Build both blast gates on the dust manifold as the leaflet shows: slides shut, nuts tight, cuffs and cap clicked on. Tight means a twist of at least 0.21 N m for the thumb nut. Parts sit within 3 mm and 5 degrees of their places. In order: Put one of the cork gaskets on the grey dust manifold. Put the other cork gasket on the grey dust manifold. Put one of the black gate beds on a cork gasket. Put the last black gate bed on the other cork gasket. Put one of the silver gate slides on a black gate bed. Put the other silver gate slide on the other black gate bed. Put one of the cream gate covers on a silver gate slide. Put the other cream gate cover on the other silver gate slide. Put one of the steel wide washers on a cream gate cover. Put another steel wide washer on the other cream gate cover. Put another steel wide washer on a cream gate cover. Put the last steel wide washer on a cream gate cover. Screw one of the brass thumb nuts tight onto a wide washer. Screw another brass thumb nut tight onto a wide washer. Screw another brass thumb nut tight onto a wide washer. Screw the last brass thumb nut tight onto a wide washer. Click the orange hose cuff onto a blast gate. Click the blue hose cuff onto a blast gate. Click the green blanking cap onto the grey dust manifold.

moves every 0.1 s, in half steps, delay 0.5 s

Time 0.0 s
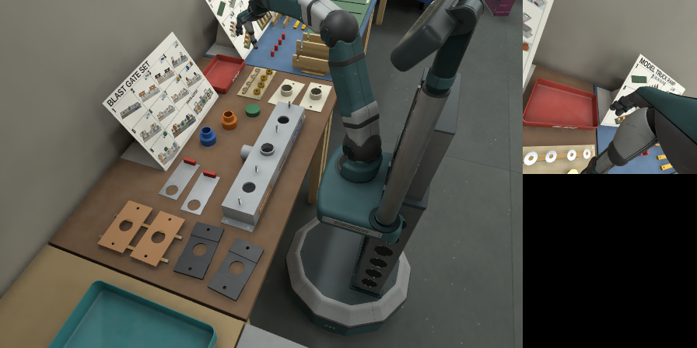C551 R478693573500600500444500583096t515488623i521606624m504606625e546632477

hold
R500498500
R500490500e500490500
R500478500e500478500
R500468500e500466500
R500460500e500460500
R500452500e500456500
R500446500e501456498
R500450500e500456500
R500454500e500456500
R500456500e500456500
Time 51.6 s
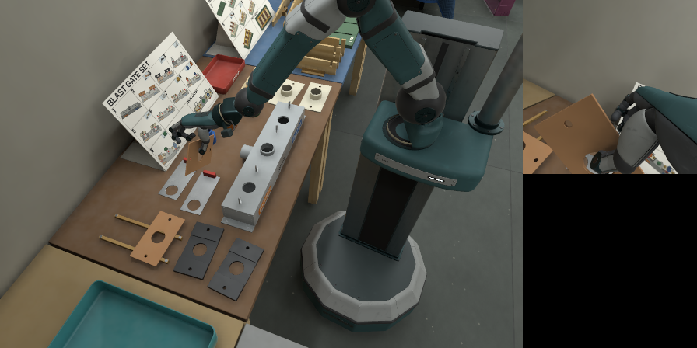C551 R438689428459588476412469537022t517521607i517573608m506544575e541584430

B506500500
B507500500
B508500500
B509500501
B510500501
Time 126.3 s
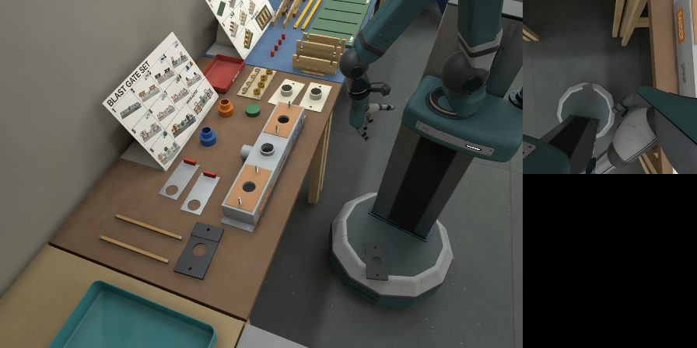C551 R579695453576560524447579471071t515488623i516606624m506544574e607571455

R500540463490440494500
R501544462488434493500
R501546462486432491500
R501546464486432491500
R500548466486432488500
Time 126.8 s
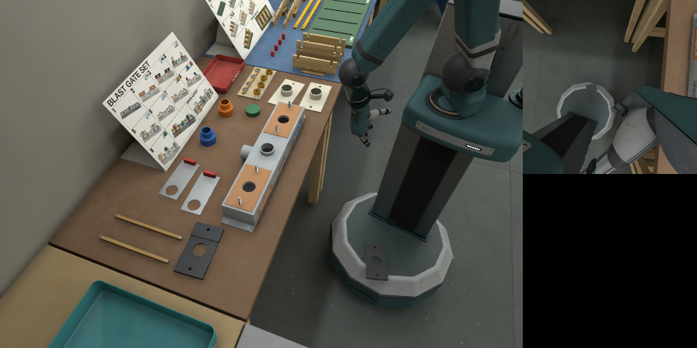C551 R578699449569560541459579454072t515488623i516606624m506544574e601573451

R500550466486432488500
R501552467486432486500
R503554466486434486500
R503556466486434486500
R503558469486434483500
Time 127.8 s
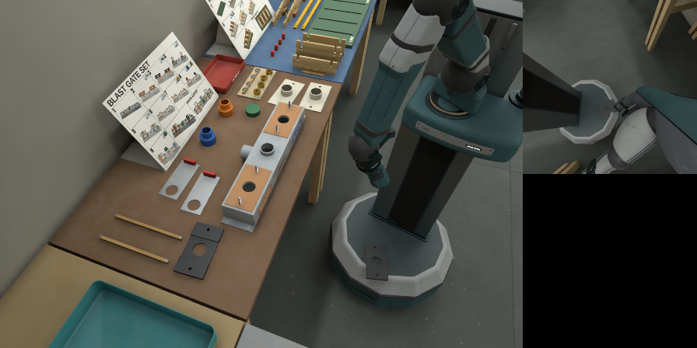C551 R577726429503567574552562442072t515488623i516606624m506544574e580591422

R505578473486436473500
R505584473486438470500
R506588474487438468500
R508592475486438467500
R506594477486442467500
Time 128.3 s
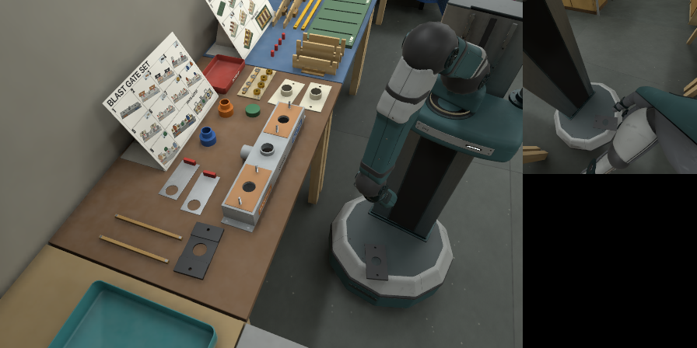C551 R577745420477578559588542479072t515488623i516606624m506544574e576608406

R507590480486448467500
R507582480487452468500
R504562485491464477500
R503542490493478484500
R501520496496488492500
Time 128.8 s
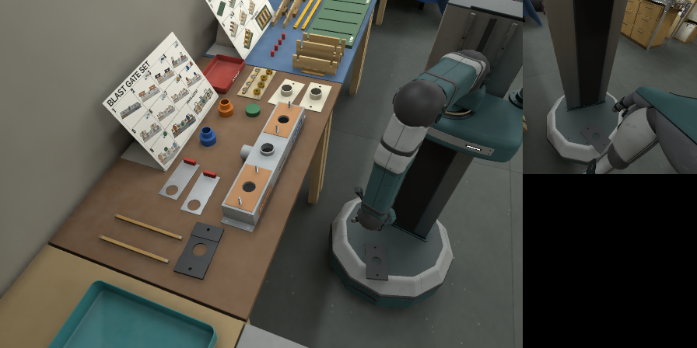C551 R579770412476591535595514528072t515488623i516606624m506544574e574632393

hold
hold
hold
R500500500
R500506500e500506500
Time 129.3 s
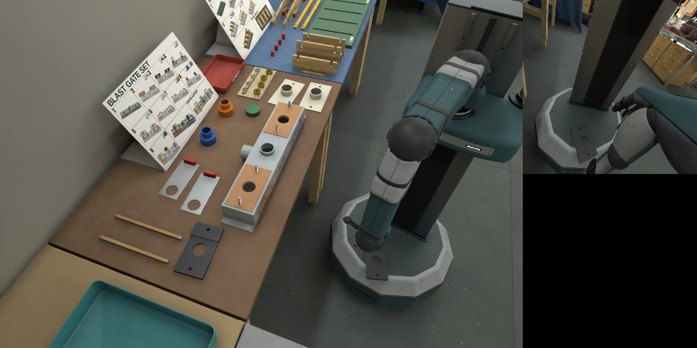C551 R581784408487597522584499554072t515488623i516606624m506544574e575648389

R500516500e500514500
R500524500e500522500
R500530500e500530500
R500538500e500536500
R500544500e500544500
R500548500e500548500
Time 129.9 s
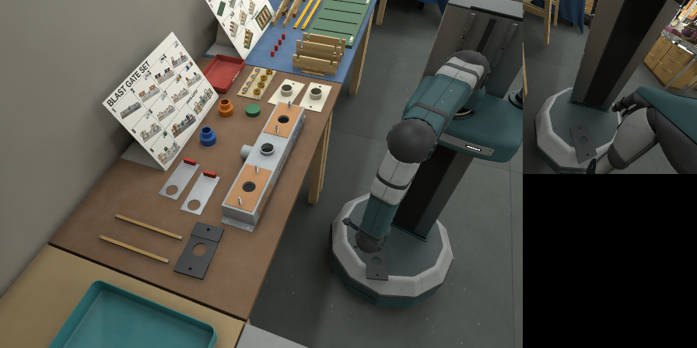C551 R581786408486597522584500554072t515488623i516606624m506544574e575649389

R500548500e500548500
R500546500e500546500
R500546500e500546500
R500544500e499544502
R500544500e499542502
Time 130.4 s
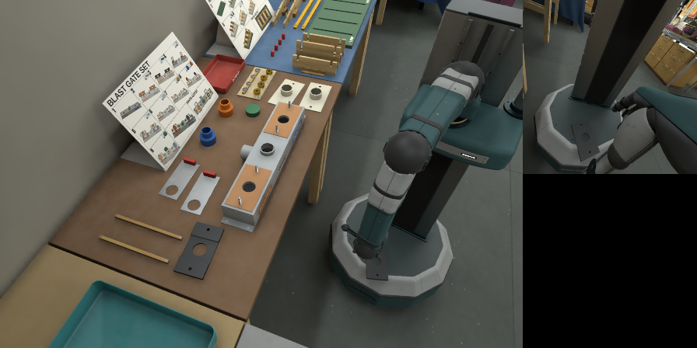C551 R581795408486597522584499554072t515488623i516606624m506544574e575657389

R500544500e499542502
R500546500e499544502
R500546500e499544502
R500546500e499544502
R500542500e500542500
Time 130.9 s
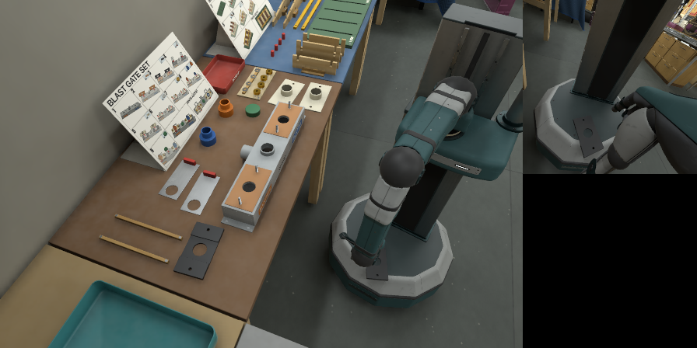C551 R581809408486597522584500554072t515488623i516606624m506544574e575672389

R500540500e500538500
R500540500e500538500
R500536500e499536502
R500532500e499532502
R500534500e499534502
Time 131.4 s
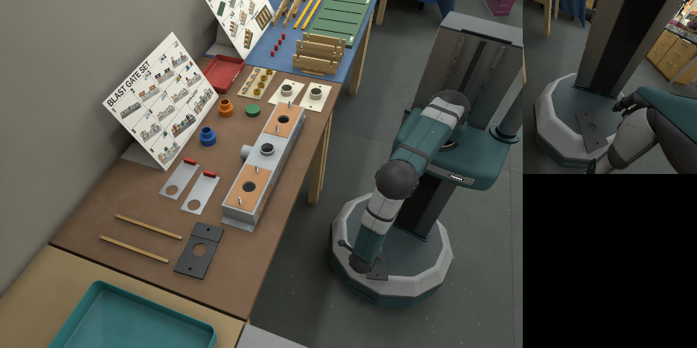C551 R581821408486597522584500554072t515488623i516606624m506544574e575684389

R500538500e499538502
R500540500e499538502
R500538500e499538502
R500540500e500540500
R500540500e500538500
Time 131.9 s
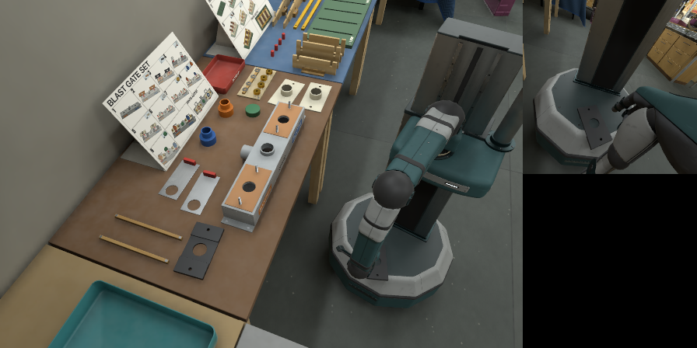C551 R581830408486597522584500554072t515488623i516606624m506544574e575694389

R500538500e500536500
R500534500e499534502
R500534500e499532502
R500532500e499532502
R500534500e499534502
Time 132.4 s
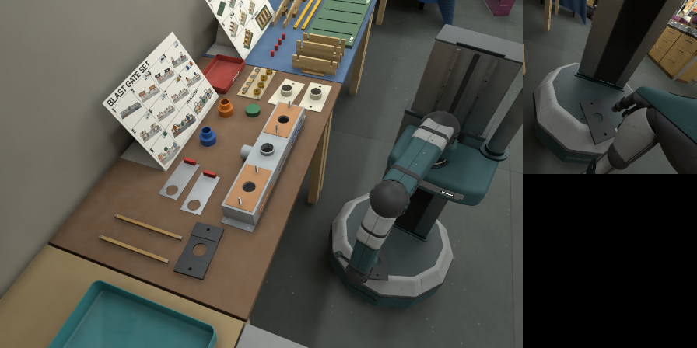C551 R581841408486597522584500554072t515488623i516606624m506544574e575704389

R500536500e499534502
R500538500e500536500
R500536500e500534500
R500530500e502530501
R500534500e499532502
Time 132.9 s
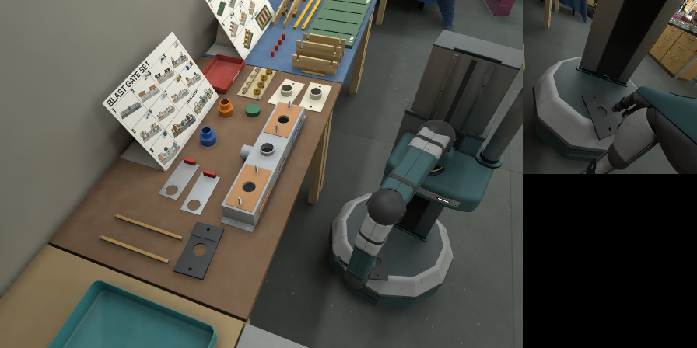C551 R581850408486597522584500554072t515488623i516606624m506544574e575713389

R500534500e499534502
R500530500e499530502
R500522500e502522501
R500514500
hold
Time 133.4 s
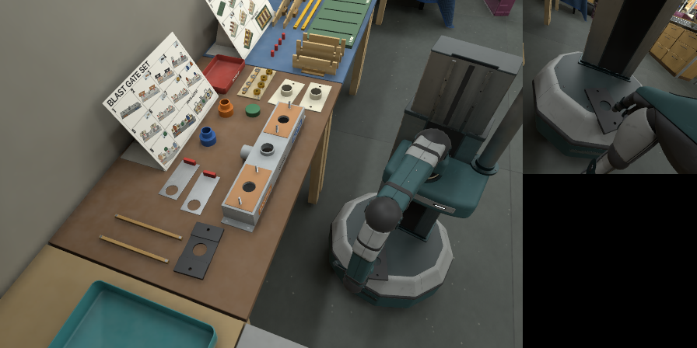C551 R581859408486597522584500554072t515488623i516606624m506544574e575722389

hold
hold
hold
R498520506500502500500
R497542510500504500500
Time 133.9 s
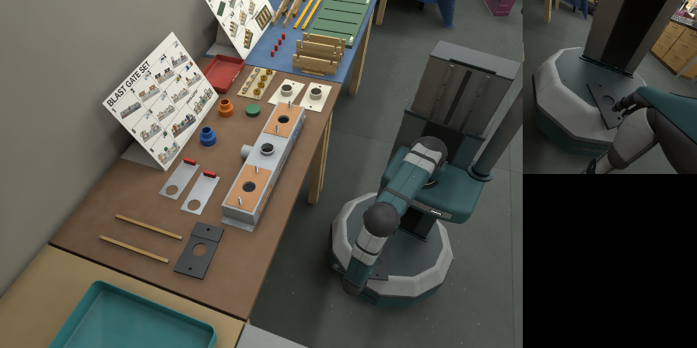C551 R581864408486597522584500554072t515488623i516606624m506544574e575727389

R498556514500504500500
R498560514499504502500
R498552512499504502500
R501540506
R508526496500496500500
R516516490500492500500
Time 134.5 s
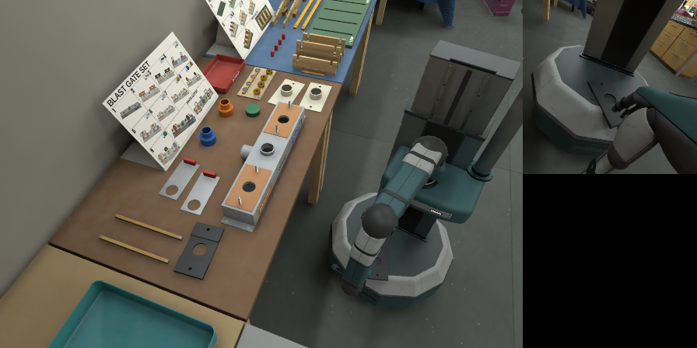C551 R580870409487597523585499552072t515488623i516606624m506544574e573735390

R522508487499488502500
R526502485500486500500
R528500485500486500500
R529500487500486500500i499500500
R529500490500486500500
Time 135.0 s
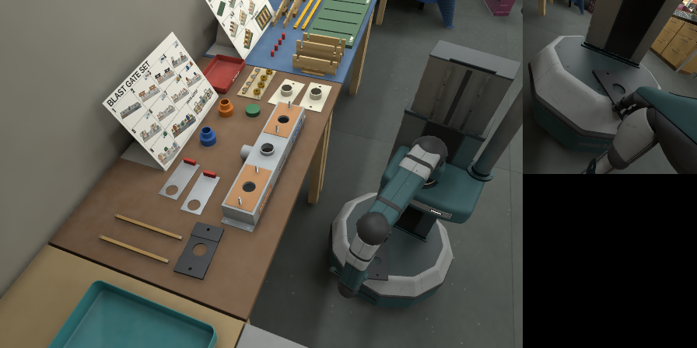C551 R581881410487597523585499552072t515488623i516606624m506544574e574744390

R529500490500486500500
R530500492500484500500
R529500493498484499500
R531500494500486500500
R529500496500486500500
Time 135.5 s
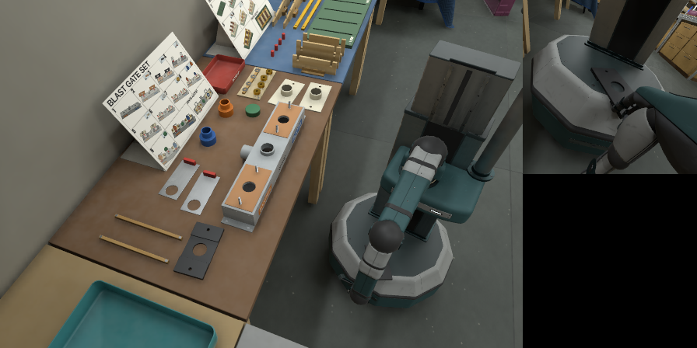C551 R588881406484596521578500562071t515488623i516605624m506544574e583744384

R529500496500486500500
R528500497500486500500
R530500499500486500500
R528500500500486500500
R528500500500486500500
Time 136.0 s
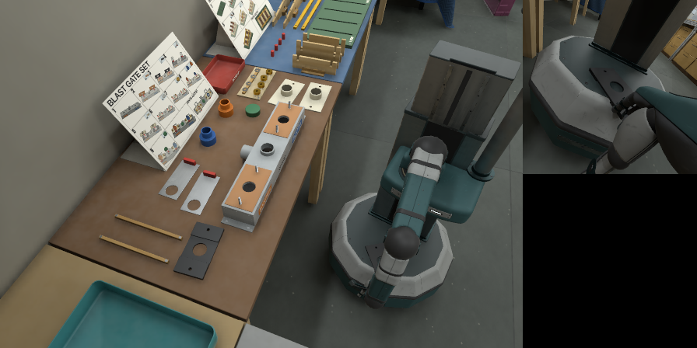C551 R597881404481596518569500572071t515488623i515605624m506544574e594744378

R529500503500484500500
R529500503498484499500
R527500505500486500500
R525500505501488498500
R522500505501488498500
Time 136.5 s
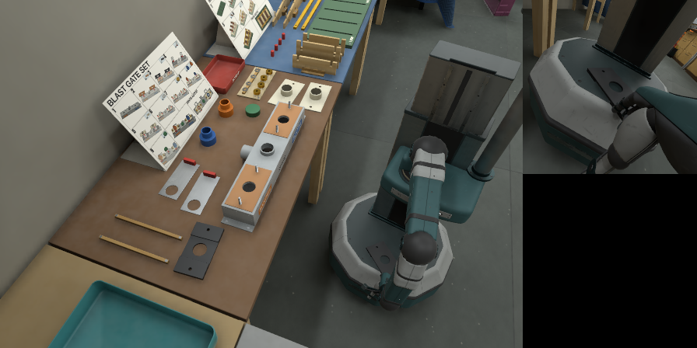C551 R605881403479596515559500581071t515488623i515605624m506544574e604743374

R522500505500488500500
R522500505500488500500i500501499
R520500507500488500500
R516496506500490500500
R506484502500496500500i500504499
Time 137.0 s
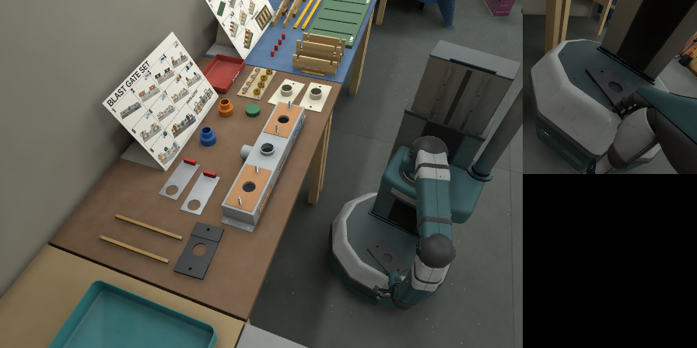C551 R612881404477596513548500588071t515488623i515605624m506544574e615743372

R494470501500502500500i500506498
R491458511500506500500i500506498
R491452529502508501500i500501499
R492458563502512504500i500499500
R493468590502516504500
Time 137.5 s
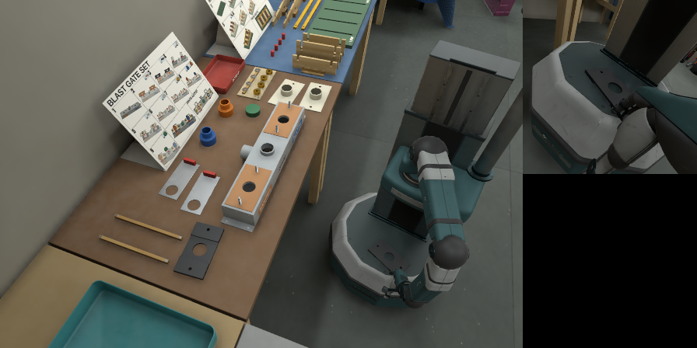C551 R618881405476596510539500592069t515488623i515601625m506544574e622742371

R490476599502520504500
R491478592505524504500
R495482569505522504500
R496488546503516503500
R498494522
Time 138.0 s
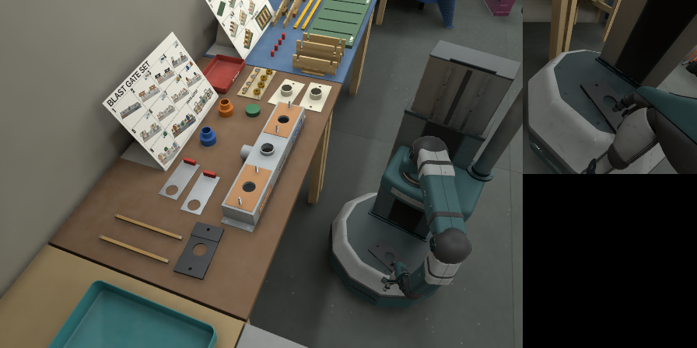C551 R615870414475596513546500589072t515488623i515606623m506544574e616733371

R499498507500502500500
hold
hold
R500500500
hold
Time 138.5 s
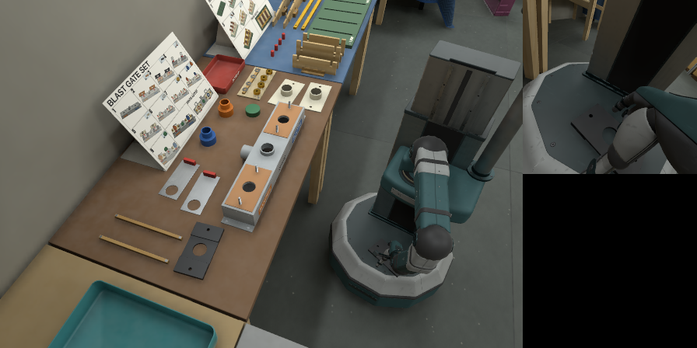C551 R614866433476595519561500580072t515488623i515606623m506544574e605732373

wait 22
R505510491500492500500
R510522482498484499500
R513532475498476496500
R517536470497474495500
R517540467497474495500
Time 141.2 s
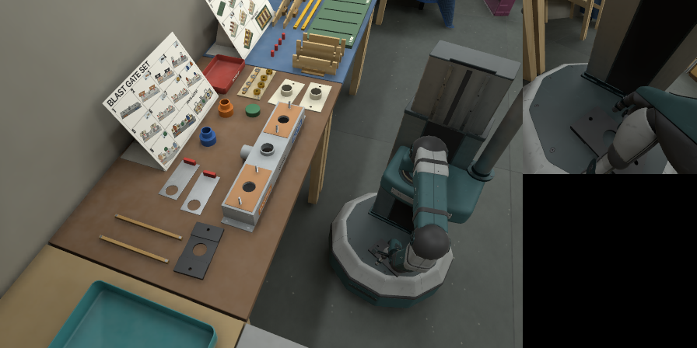C551 R614866433476595519561500579072t515488623i515606623m506544574e605732373

R514540470498478496500
R507536482
R501532493498498499500
R492522504498506499500
R487514510498512499500
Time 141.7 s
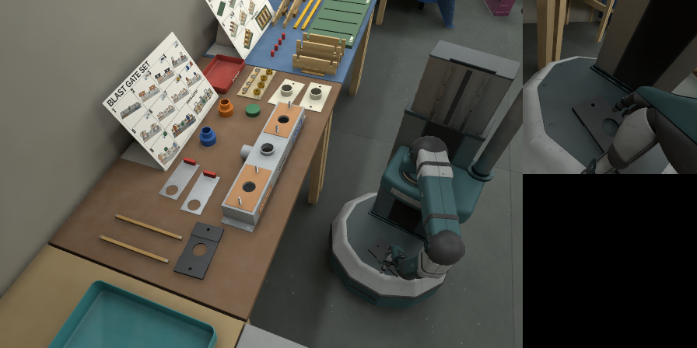C551 R618874426475596512544500590072t515488623i515606623m506544574e619739371

R485506511500514500500
R485502511500514500500
R484500510500516500500
R484500510500516500500
R485500511500516500500
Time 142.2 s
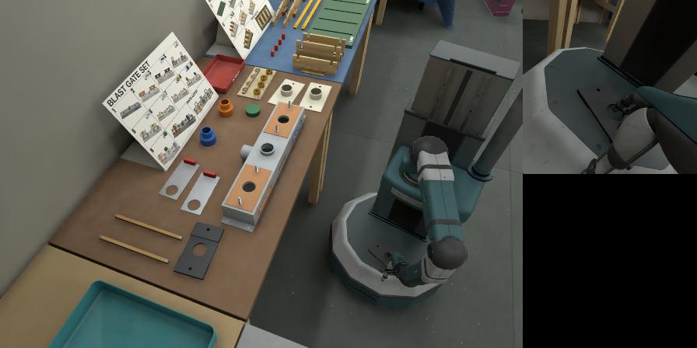C551 R618881424476597511542500591072t515488623i515606623m506544574e620745372

R487500513500514500500
R488498511500514500500
R487498510499516502500i501500500
R487500510499516502500
R487500510500516500500
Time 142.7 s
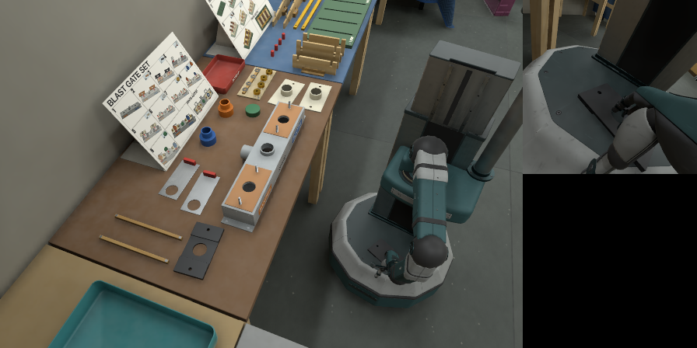C551 R613881428479597515555500583071t515488623i515606623m506544574e606746374

R487500510500514500500i501500500
R487500510500514500500
R488500511500516500500i501498500
R488500511502516501500i501496501
R488500508500514500500i501495502
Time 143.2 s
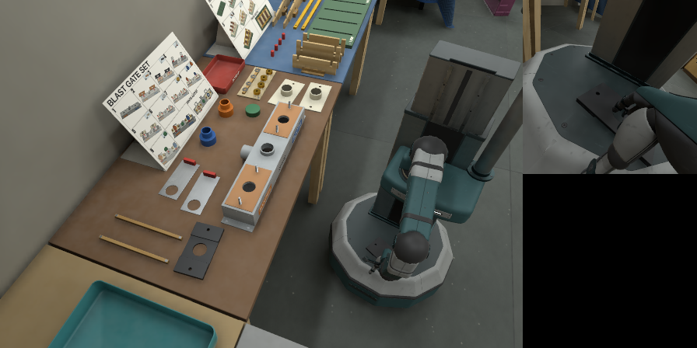C551 R610881431481597517567500574071t515488623i515606623m506544574e595746378

R488500508500514500500i501494502
R487500510500516500500i500494502
R487500510500516500500i500494501
R487500510500514500500i500495501
R488500508500514500500
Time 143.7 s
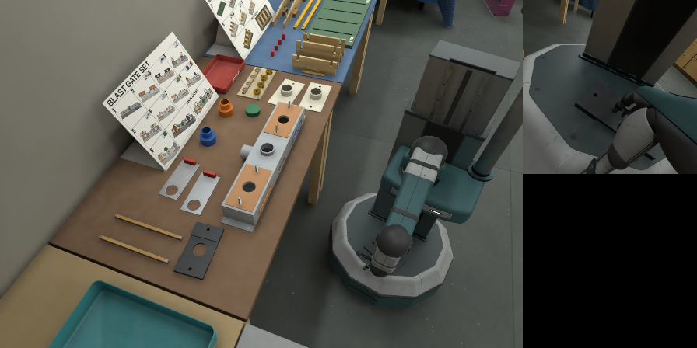C551 R606881434483597520577500564070t515488623i516603624m506544574e584746383

R487500510500516500500
R487500510500516500500i500498501
R487500510500516500500
R488500508502514501500
R485500508500514500500i501499500
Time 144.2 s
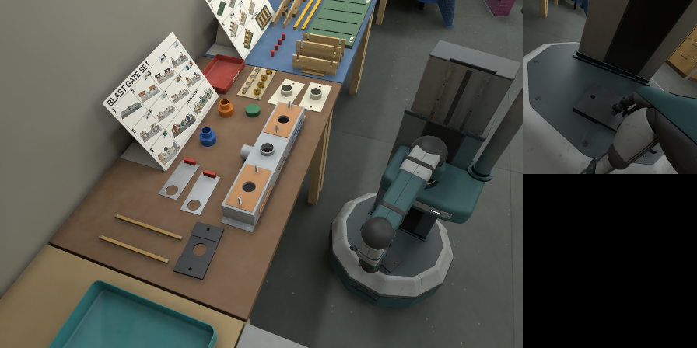C551 R603881436487597522585500553066t515488623i516595626m506544574e574746391

R485500508500516500500
R485500511500516500500i501500500
R488500511500514500500i500501500
R488500508500512500500
R491498505502510501500i500501500
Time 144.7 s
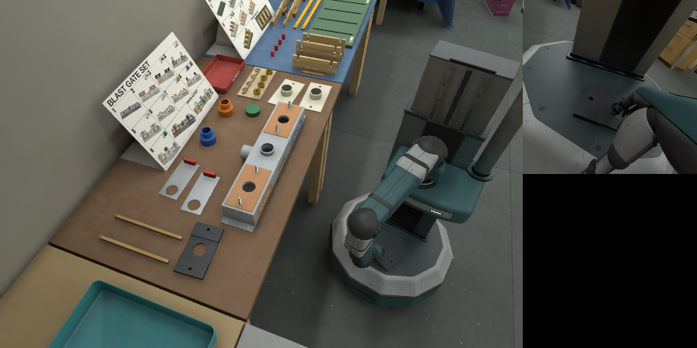C551 R599881439490597524592500540066t515488623i515594627m506544574e565745399

R498488499502502501500
R508476494500492500500
R519464493498484499500i500504499
R528462495500480497500i499508498
R537472497501472496500i499508498
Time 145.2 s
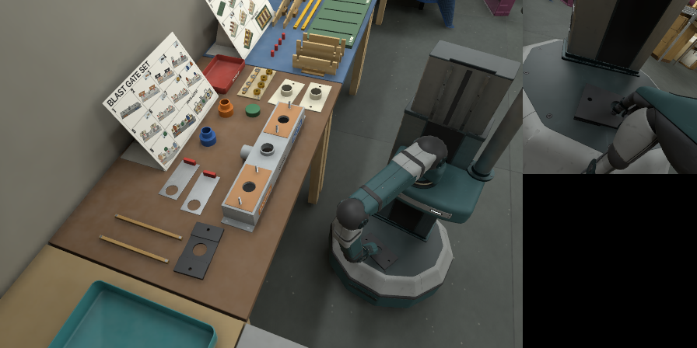C551 R596881442493597525596500528067t515488623i516596626m506544574e559745407

R539486496499466494500
R535494498501470496500
R523496501500480497500i500501500
R510498501500490497500
hold
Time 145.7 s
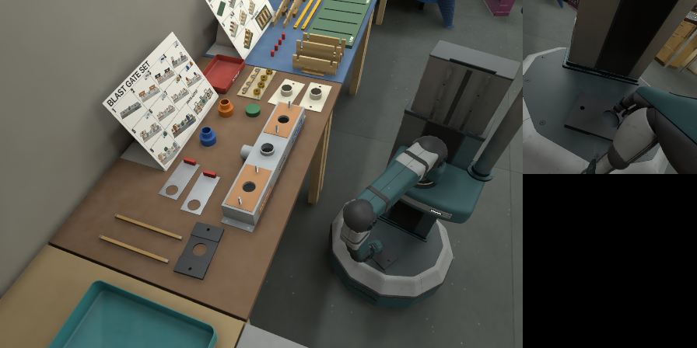C551 R601873440490597524590499543071t515488623i515604624m506544574e566739397

R500500500500500500500
hold
hold
hold
hold
